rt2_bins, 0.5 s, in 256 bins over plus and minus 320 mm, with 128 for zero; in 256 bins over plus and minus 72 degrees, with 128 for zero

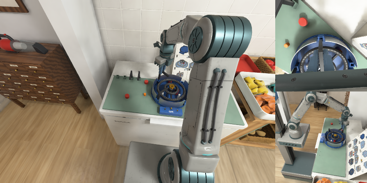R 587 81 143, 0 1 -100, 71 -71 -1, 10. Base. Camera -1 160 661, 62 8 -78, 13 -99 0

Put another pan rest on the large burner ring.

0 128 128 126 128 128 128 255 128 128 128
